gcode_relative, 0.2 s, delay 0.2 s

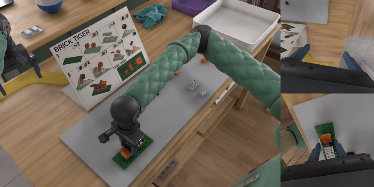R 502 180 58, 0 0 -100, 99 13 0, 44. L 820 367 266, 0 0 -100, 0 100 0, 110. Camera 126 427 829, 52 -42 -74, -64 -76 -2

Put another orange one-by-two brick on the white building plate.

T1 G91 G1 X1.2 Y-0.7 Z14.5
